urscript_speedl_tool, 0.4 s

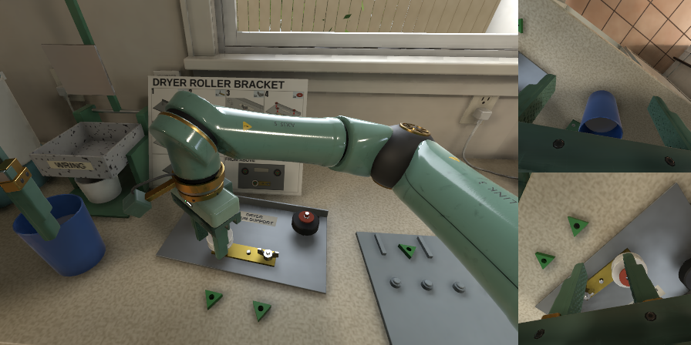R -82 337 262, 0 100 0, -73 0 68, 44. L -293 206 161, 0 100 0, -95 0 -31, 110. Base. Head -18 36. Camera 1332, 0 59 81, 100 0 0

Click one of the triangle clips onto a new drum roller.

speedl(in_tool([0.081, -0.066, 0.053, 0.00, 0.00, 0.00]), a=5) # right
rq_move(153) # right
speedl(in_tool([0.000, 0.000, 0.000, 0.00, 0.00, 0.00]), a=5) # left
rq_move(0) # left
set_base([0.000, 0.000, 0.000])
set_head([0.00, 0.00])
